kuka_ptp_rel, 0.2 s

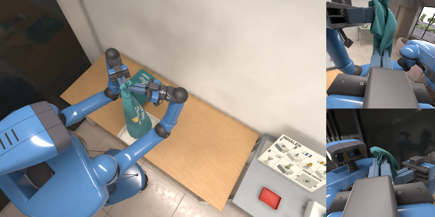R joints 11 78 90 137 -86 -9, 416 -125 1669, -56 80 22, 82 57 0, 8. L joints -12 73 97 106 -93 -10, 416 -74 1596, -47 -88 0, -88 47 0, 7. Torso joints 695. Base. Camera 168 -511 2388, 32 27 -91, 63 -78 0

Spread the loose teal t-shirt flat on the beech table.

R: PTP_REL {A1 0.00, A2 -0.61, A3 0.63, A4 0.00, A5 0.00, A6 0.00}
R: GRIP(6.4)
L: PTP_REL {A1 -0.01, A2 -0.47, A3 0.48, A4 -0.01, A5 0.00, A6 0.00}
L: GRIP(5.6)
SET_torso({t1 10.8})
